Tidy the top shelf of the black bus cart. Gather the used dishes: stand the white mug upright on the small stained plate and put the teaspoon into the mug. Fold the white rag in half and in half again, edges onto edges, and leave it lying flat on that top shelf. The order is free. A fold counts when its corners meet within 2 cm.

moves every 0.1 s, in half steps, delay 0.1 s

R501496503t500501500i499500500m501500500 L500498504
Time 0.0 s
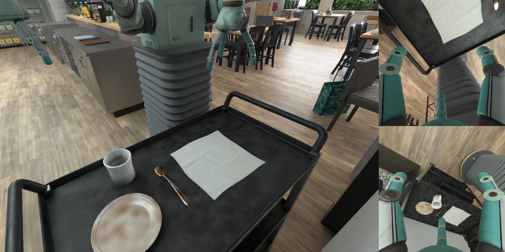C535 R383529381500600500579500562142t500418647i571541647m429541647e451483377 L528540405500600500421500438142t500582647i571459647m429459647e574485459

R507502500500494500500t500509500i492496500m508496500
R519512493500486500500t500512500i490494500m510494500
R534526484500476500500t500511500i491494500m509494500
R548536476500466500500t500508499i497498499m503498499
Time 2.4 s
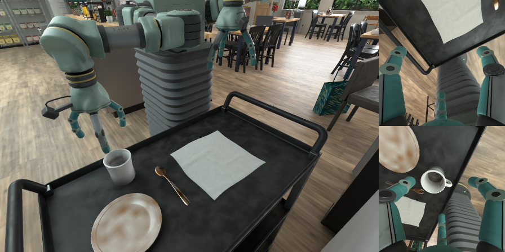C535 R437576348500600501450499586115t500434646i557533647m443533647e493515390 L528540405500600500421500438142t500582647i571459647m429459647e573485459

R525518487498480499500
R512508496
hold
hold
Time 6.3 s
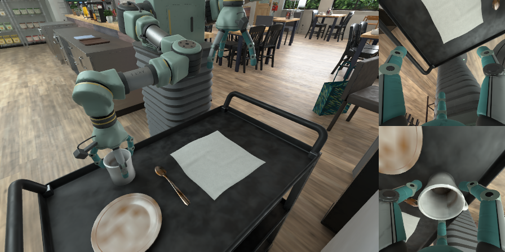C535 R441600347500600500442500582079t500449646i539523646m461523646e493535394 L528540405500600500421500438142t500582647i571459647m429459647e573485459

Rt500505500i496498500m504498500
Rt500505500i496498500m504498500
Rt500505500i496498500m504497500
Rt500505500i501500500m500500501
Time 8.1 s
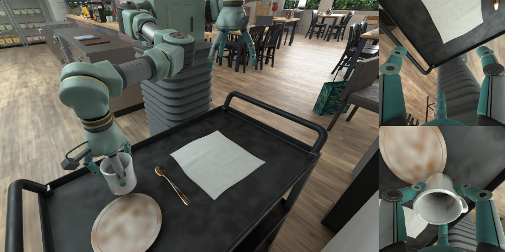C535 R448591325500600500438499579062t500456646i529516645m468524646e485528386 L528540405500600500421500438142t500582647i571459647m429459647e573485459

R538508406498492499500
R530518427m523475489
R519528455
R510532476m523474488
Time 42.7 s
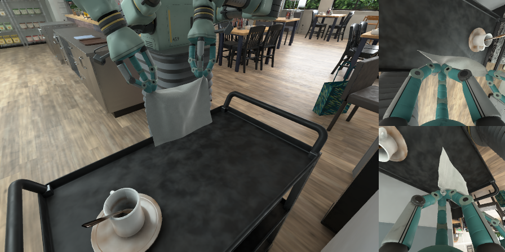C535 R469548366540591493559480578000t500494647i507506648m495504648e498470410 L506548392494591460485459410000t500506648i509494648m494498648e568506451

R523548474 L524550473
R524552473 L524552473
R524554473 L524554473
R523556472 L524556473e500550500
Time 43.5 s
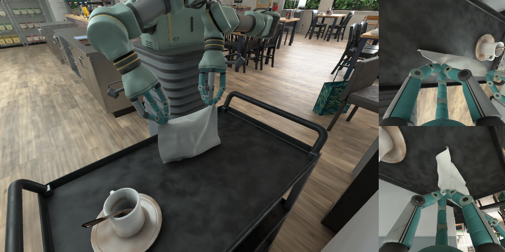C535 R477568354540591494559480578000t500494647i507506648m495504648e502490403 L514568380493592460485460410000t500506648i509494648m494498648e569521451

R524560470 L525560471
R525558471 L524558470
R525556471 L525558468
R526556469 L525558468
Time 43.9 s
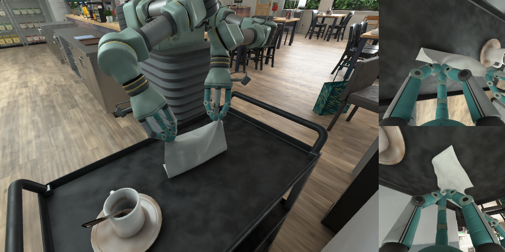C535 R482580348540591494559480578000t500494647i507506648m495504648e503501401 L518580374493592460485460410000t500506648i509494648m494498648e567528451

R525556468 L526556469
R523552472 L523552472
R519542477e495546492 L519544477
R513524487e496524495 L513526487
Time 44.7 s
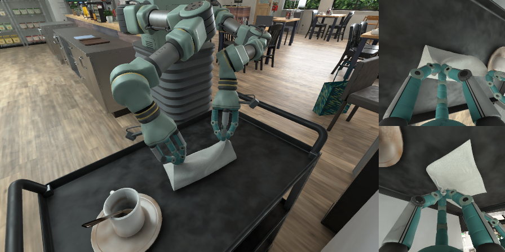C535 R487591342540591493559480578000t500494647i507506648m495504648e502511399 L523591367494591460485460410000t500506648i509494648m494498648e564535451

R499498502
hold
hold
R500498504500502500500 L500500504500502500500
R497512517500506500500 L501514513500506500500
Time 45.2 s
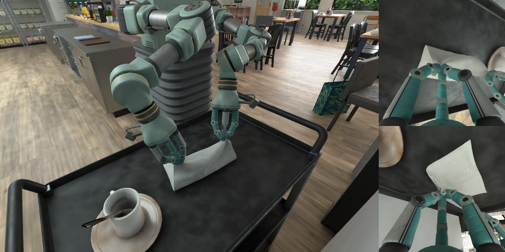C535 R486591341540591493559480578000t500494647i507506648m495504648e502512399 L523591367494591460485460410000t500506648i509494648m494498648e564535451

R491530530500512500500 L503530521500512500500
R488548542500518500500 L507546530499516502500
R486552545500520500500 L509552531497518501500
R485550543500516500500 L506552532500516500500
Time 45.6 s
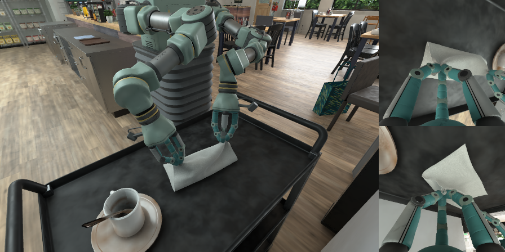C535 R485597346540591491565480574000t500494647i507506648m495504648e505517402 L524597370490591461479459411000t500506648i509494648m494498648e567540454

R485544538500512500500 L501544529500512500500
R487538532 L493536526500508500500
R487534528 L491534525
R486532526 L490532524
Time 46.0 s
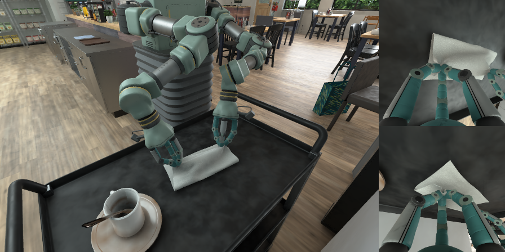C535 R483605352539591488569480569000t500494647i507506648m495504648e506523404 L524605375488591461473459413000t500506648i509494648m494498648e569545457

R488528523 L490528524
R491518518 L491518518
hold
hold
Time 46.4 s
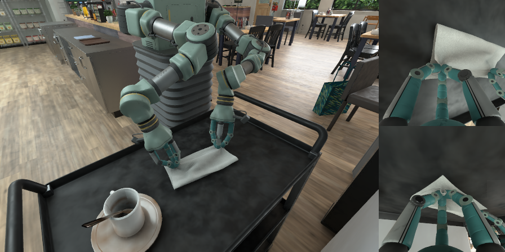C535 R481610355539591488569480569000t500494647i507506648m495504648e506526404 L522610378488591461472459413000t500506648i509494648m494498648e569548459

hold
Rt500527482i467479471m532481470 L501498503t500472481i467520472m532517471
Rt500517488i476485480m522486480 Lt500482487i476514481m523512481
Rt500498496i496496493m502498493 Lt500503497i495503494m503501494
Rt500487499i511505498m487507498 Lt500513500i509495499m488492499
Rt500484500i513506500m484509500 Lt500517500i512493500m485490500
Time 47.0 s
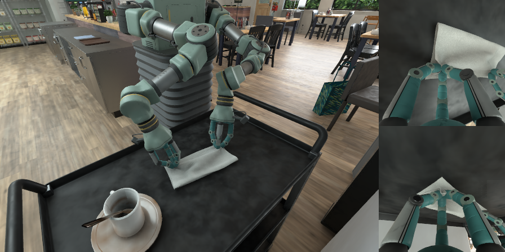C535 R481611356539591488569480569002t500490645i509506645m494504644e506526404 L522611378488591461472459413004t500510646i509495645m492497645e569548459

Rt500484502i514507502m484509502 Lt500516500i513492501m485489501
Rt500493501i507504501m492504501 Lt500507500i507496501m493495501
Ri502501500m498501500 Lt500501500i502499500m498499501
Rt500501500
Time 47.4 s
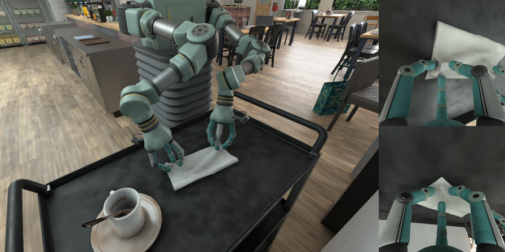C535 R481610356539591488570480569032t500476647i521512646m479512646e506526404 L522610378488591461472459413032t500524647i521488647m479488647e569548459

Lm501501500
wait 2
R501492503 L501492503
R501482503e498484499 L501482503e497490501
R501464503e498466499 L501464503e497472501
R499446502e498450499 L500446504e497454501
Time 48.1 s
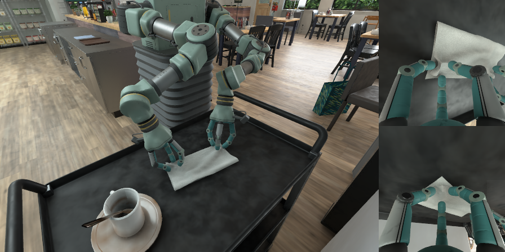C535 R481609356539591488569480569031t500477647i521512646m479512646e506523404 L522609378488591461472459413031t500523647i521488647m480489647e569547459

R499432502e500442500 L500432504e498442499
R500432504e500440500 L500432504e499440497
R501438503e500446500 L501438503e498444499
R501444503e500450500 L501444503e497446498
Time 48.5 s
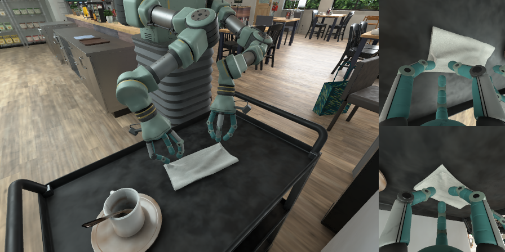C535 R481598355539591488570480569031t500477647i521512646m479512646e506512404 L522598378488591461472459413031t500523647i521488647m480489647e569536459

R501446503e500452500 L501446503e497448498
R501446503e500452500 L499448502e497450498
R500454504e500460500 L498454503e496456500
R501466503e497470501 L498466503e493466500
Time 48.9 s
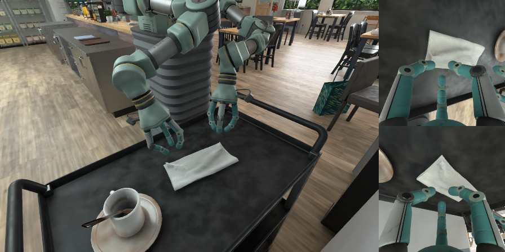C535 R481589355539591488570480569031t500477647i521512646m479512646e506503404 L522589378488591461472459413031t500523647i521488647m480489647e569527459

hold
hold
R498500503
hold
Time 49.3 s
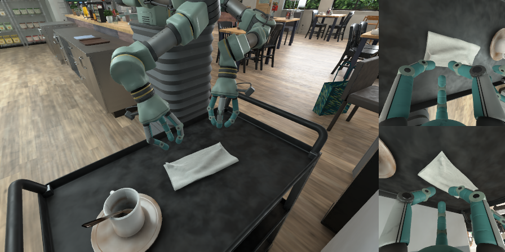C535 R481586356539591488569480569031t500477647i521512646m479512646e506501404 L522586378488591461472459413031t500523647i521488647m480489647e569525459

hold
hold
R504496505500506500500t500493500i506503500m494504500 L514484516t500507500i505497500m494496500
R510498506501514498500t500484500i513508500m487508500 L530472528t500515500i513493500m487492500
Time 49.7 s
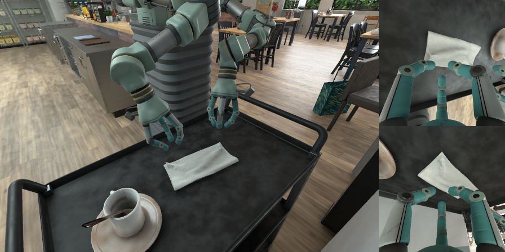C535 R481586355539591488570480569031t500477647i521512646m479512646e506501404 L522586378488591461472459413031t500523647i521488646m480488647e569524459

R520500510502522497500t500484500i514508500m486508500 L549458543t500522500i519489500m481489500
R526500512502526497500 L560450552t500523500i521488500m479488500
R529500514502530497500 L568442557
R529502514502534497500 L569440560
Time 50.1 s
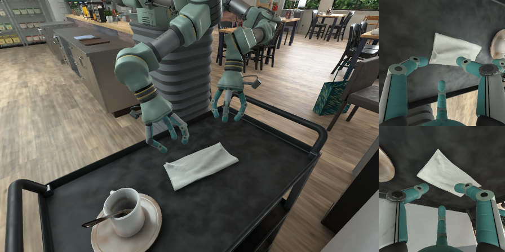C535 R484587356539591484578477559063t500460647i534520646m466520646e510502409 L530579385488591461472459413079t500548647i541477647m459477647e581520466

R529502514503536495500e521494530 L563444554
R530504512503538495500e521482527 L553452547
R530502512503540495500e515458514 L544460539
R530502512505540496500e512448510 L539464536
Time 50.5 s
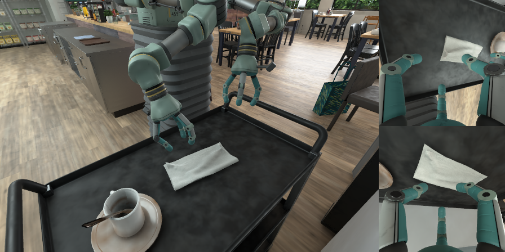C535 R490588358537590477588474540065t500460647i535520646m465520646e514500414 L542570394488591461472459413090t500553647i546474647m454474647e591514475

R532502513506540494500e506442501 L538466533
R533502511506540494500e507444504 L536466532
R530504512505538496500e505454503 L535468531
R526504512504534498500e502462504 L531472529
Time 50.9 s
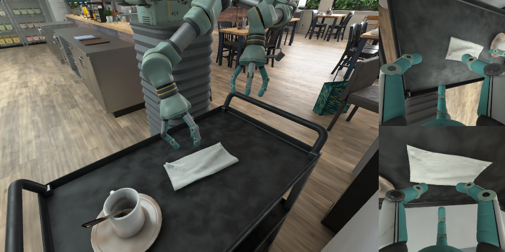C535 R496589359533590471594470516065t500460647i535520646m465520646e515490415 L549565399488591461472459413090t500553647i546474647m454474647e597510481

R522500509502526497500e502468504 L526474523
R516500508502520497500e500476500 L517482518
R508498505501512498500 L508488510
L502492504
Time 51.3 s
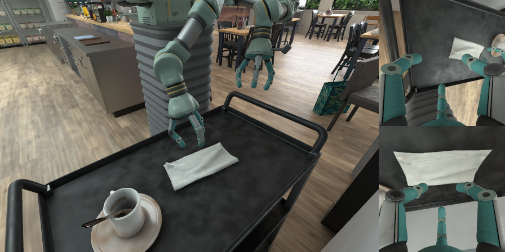C535 R500590361530590468595469500065t500460647i535520646m465520646e515485415 L553561403487591461472459413090t500553647i546474647m454474647e600508485

hold
hold
R497498501
hold
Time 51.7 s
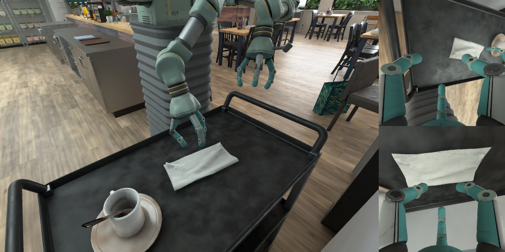C535 R500590361529590467595469499065t500460647i535520646m465520646e515485416 L554561403487591461472459413090t500553647i546474647m454474647e600508485

hold
R496498500
hold
R497498498
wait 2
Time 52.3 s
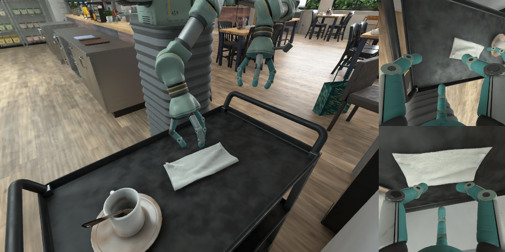C535 R500590360529590468595469499065t500460647i535520646m465520646e515485415 L554561403487591461472459413090t500553647i546474647m454474647e600508485

hold
R507518497498500503500e498514496
R516540493496498507500e501528498
R526564488494498510500e501544503
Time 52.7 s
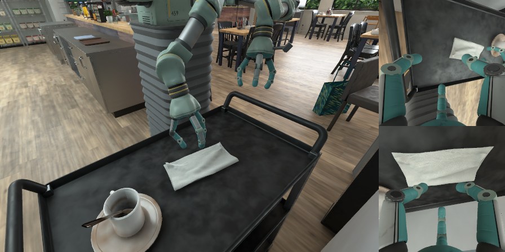C535 R501593360528590467595470500065t500460647i535520646m465520646e515487415 L554561403487591461472459413090t500553647i546474647m454474647e600508485

R529570488491498514500e501552503
R524570492493500512500e499550502
R514564500494500510500e498550503
R506550501e496542500
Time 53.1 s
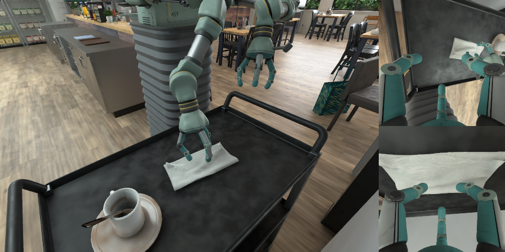C535 R505606357522591463597477501065t500460647i535520646m465520646e515496416 L554561403487591461472459413090t500553647i546474647m454474647e600508485

R501536503
R497522501 L496498502
hold
hold
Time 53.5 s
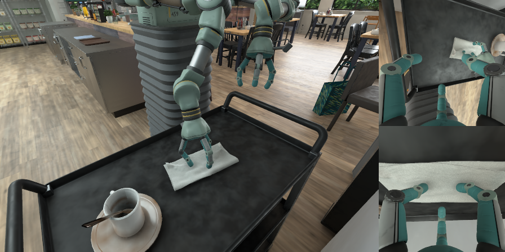C535 R505610358520590462598479502065t500461646i535521646m465520646e515500416 L554561403487591461472459413090t500553647i546474647m454474647e600508485

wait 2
Rt500504500i497497500m504498500
hold
Rt500504500i496497500m504498500
Rt500504500i497498500m504498500
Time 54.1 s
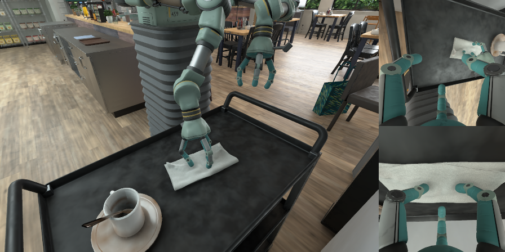C535 R505610357520590463598479502058t500464646i532519646m468519646e515500416 L554561403487591461472459413090t500553647i546474647m454474647e600508485

Rt500504500i497498500m504498500
Rt500504500i497498500m504498500
Rt500504500m504498500
Rt500504501i497498501m504498501
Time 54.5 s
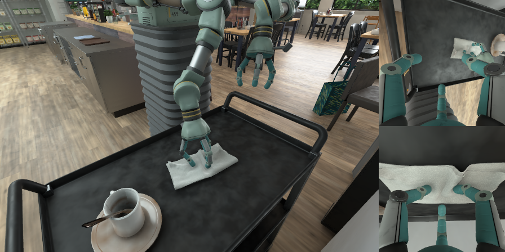C535 R505611357520590463598479502049t500469646i528517646m472516646e515500416 L554561403487591461472459413090t500553647i546474647m454474647e600508485

Ri497498501
Rt500504501i497497501m504497500
Rt500505500i496497500m505497499
Rt500505500i496497500m505497500
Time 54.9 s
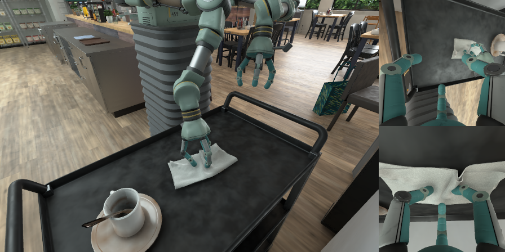C535 R505611357520590463598479502039t500474647i525515647m476514647e515500416 L554561403487591461472459413090t500553647i546474647m454474647e600508485

Rt500505500i496497500m505497500
Rt500505500i496497500m504497500
Rt500505500i496497500m505497500
Rt500505500i496497500m505497500
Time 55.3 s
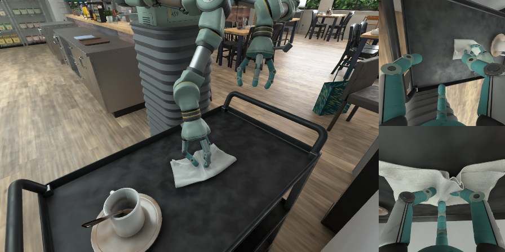C535 R506611358521590463598479502027t500480647i520512647m482510647e515501416 L554561403487591461472459413090t500553647i546474647m454474647e600508485

Rt500505500i496497500m505497500
Rt500505500i496497500m505497500
Rt500505500i495497500m505497500
Rt500505500i495497500m505497500
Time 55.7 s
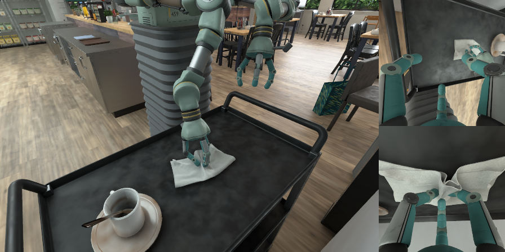C535 R505611358521590463598479502015t500486647i515509647m487507647e515501416 L554561403487591461472459413090t500553647i546474647m454474647e600508485

Rt500505500i495497500m506497500
Rt500505500i495497500m506497500
Rt500506499i495497499m506497499
Rt500506499i494497499m507496498
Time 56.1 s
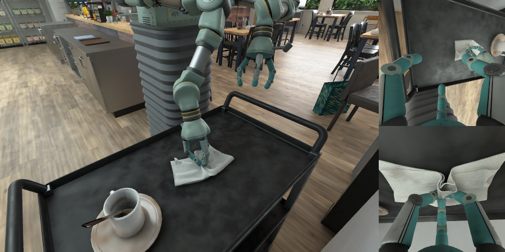C535 R505611357521590463598478502005t500491647i511506648m492505648e515501416 L554561403487591461472459413090t500553647i546474647m454474647e600508485

Rt500507499i494496499m504498498
Rt500502499i494496499
Rt500505498i496497498m506496497
Rt500515492i483489489m519488488
Rt500524485i472484478m529482477
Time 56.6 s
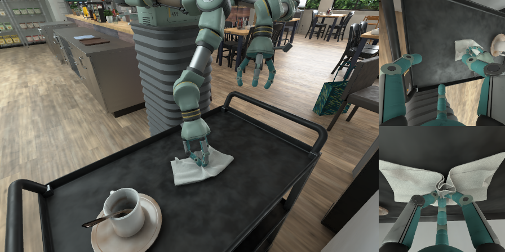C535 R506611357521590463598478502003t500492648i509506649m492505649e515501416 L554561403487591461472459413090t500553647i546474647m454474647e600508485

Rt500529480i466480470m535479469
hold
hold
hold
R499500502
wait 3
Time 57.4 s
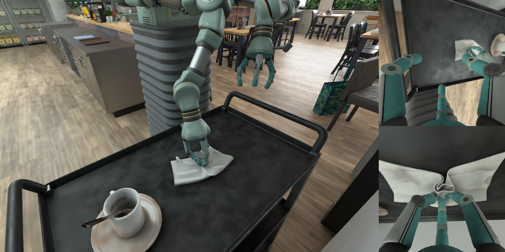C535 R505611358521590463598478502002t500493648i509506648m493505648e515501416 L554561403487591461472459413090t500553647i546474647m454474647e600508485

hold
R496500502
hold
hold
R499500502
hold
hold
hold
R497502501
hold
hold
hold
hold
R497504501
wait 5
R497484501502500497500
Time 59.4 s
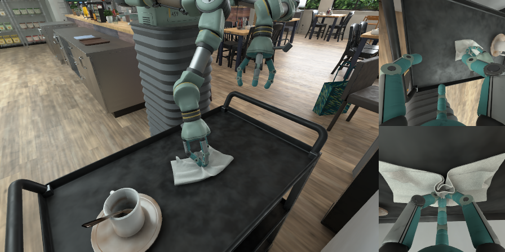C535 R506611358521590462598478502002t500493648i509506648m493505648e515501416 L554561403487591461472459413090t500553647i546474647m454474647e600508485

R497464501505500492500
R499444497507500488500
R498438499509500486500e486440470
R498438499509500486500e484440469
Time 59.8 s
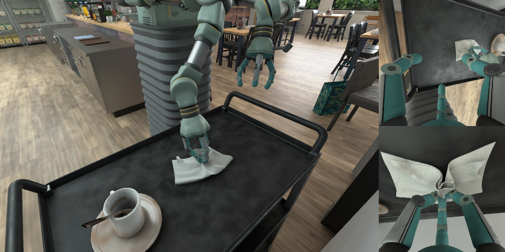C535 R506604357526590466596473501002t500493648i509506648m493505648e514494413 L554561403487591461472459413090t500553647i546474647m454474647e600508485

R497444501506500487500e484448473
R497464501
R497480501502500497500
hold
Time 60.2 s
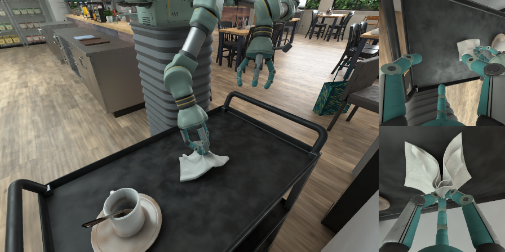C535 R506597357531590468595467500002t500493648i509506648m493505648e512487410 L553561403487591461472459413090t500553647i546474647m454474647e600508485

hold
hold
hold
R504482505504500493500
R510464506506500487500
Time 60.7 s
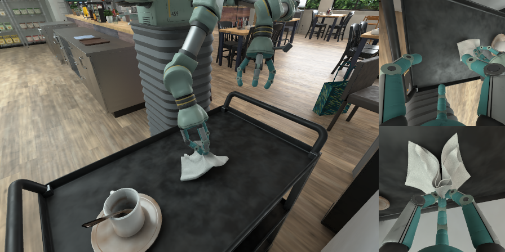C535 R506597357531590469594467500002t500493648i509506648m493505648e512487410 L554561403487591461472459413090t500553647i546474647m454474647e600508485

R516450505509500482500
R517446506510500480500e485462483
R519446507512500481500e485462486
R518444509512500481500e486462489
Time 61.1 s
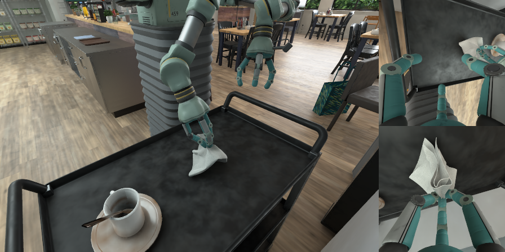C535 R510588358541587474590457498002t500493648i509506648m493505648e509479407 L553561403487591461472459413090t500553647i546474647m454474647e600508485

R519448507512500481500e486468489
R515454507510498485500e488476490
R508470505506498490500
R503484502
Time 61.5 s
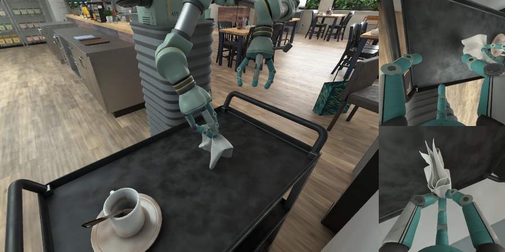C535 R513580359549584479586449495002t500493648i509506648m493505648e507473406 L553561403487591461472459413090t500553647i546474647m454474647e600508485

hold
hold
hold
hold
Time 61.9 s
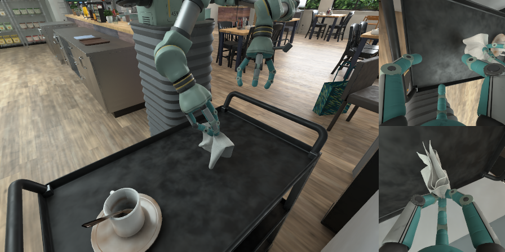C535 R513580359550584479585448495002t500493648i509506648m493505648e507473406 L554561403487591461472459413090t500553647i546474647m454474647e600508485

hold
hold
hold
hold
